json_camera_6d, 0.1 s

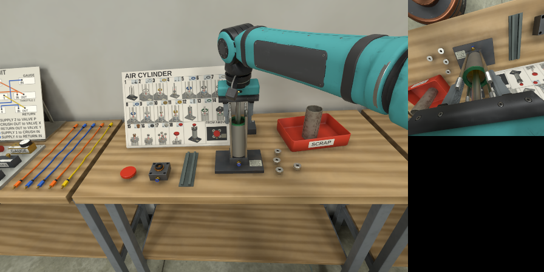R 104 -53 711, 9 77 63, -99 3 11, 56. Base. Camera 539, -9 -83 -56
{"arm": {"position": [0.104, -0.053, 0.711], "rotation": [-0.067, 0.637, -0.768, -0.993, 0.029, 0.110], "gripper": 0.056}, "base": [0.000, 0.000, 0.000]}

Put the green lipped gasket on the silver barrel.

{"arm": {"position": [0.105, -0.049, 0.713], "rotation": [-0.067, 0.636, -0.768, -0.994, 0.028, 0.110], "gripper": 0.068}, "base": [0.000, 0.000, 0.000]}
